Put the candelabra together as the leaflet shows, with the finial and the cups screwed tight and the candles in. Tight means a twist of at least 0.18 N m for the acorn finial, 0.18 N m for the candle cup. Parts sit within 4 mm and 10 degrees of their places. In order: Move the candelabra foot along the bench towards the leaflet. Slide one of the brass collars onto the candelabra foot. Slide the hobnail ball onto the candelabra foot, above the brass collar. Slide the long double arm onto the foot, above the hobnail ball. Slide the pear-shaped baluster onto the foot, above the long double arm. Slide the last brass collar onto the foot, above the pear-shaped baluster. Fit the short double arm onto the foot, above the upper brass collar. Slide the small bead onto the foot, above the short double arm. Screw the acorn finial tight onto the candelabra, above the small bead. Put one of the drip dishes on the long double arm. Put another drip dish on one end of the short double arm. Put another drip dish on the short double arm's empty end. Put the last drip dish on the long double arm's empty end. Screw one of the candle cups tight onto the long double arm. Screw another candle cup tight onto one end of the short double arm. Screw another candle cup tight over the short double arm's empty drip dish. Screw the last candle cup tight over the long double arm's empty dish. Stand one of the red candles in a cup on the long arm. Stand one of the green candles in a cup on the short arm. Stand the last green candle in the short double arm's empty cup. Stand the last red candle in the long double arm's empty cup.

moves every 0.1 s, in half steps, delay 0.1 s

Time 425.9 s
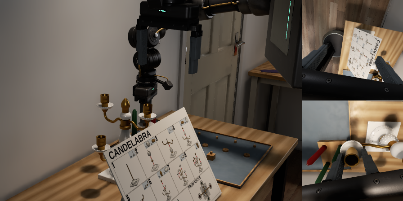C517 R496633613500600500470500405039e529541657 L507551469500600500417501555110e538467418

R502500499500398500500
R502500499500384500500
R500500500500384500500
R500500500500382500500
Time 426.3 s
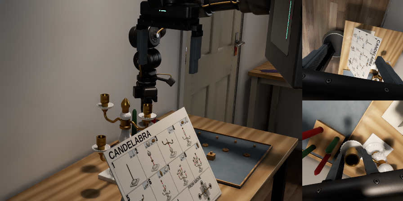C517 R497633612500600500536500407039e528538657 L507551469500600500417500555110e538468418

R500500500500382500500e490476492
R502500499500384500500
R502498499500382500500
R500498500500384500500
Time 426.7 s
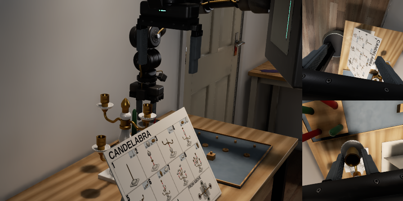C517 R497633612500600500593500462039e526534656 L507551469500600500417500555110e538467418

R498498501500382500500
R500500500500382500500e493478493
R500500500500382500500
R500500500500382500500
